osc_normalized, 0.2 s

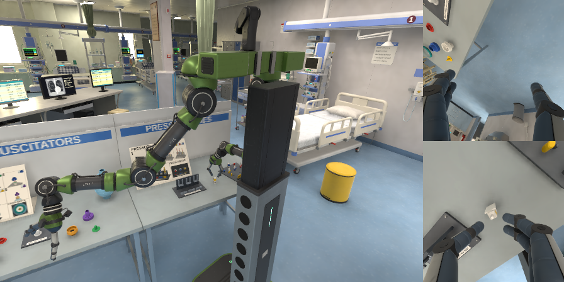R 421 -214 841, 0 0 -100, -79 -61 0, 32, tips 0 -25 145, 12 24 147, -12 24 147. L 320 820 987, 18 44 -88, -89 -30 -34, 126, tips 0 75 145, 12 -73 147, -12 -73 147. Base. Camera -603 794 1717, 67 -63 -39, -68 -73 2

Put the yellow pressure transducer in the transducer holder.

[0.004, -0.002, 0.002, 0.000, 0.000, 0.000, 0.49, 0.000, 0.000, 0.000, 0.000, 0.000, 0.000, 0.000, 0.000, 0.000, 0.000, 0.000, 0.000, 0.000, 0.000, 0.000, -1.00, 0.000, 0.000, 0.000, 0.000, 0.000, 0.000, 0.000, 0.000, 0.000, 0.000, 0.000, 0.000]
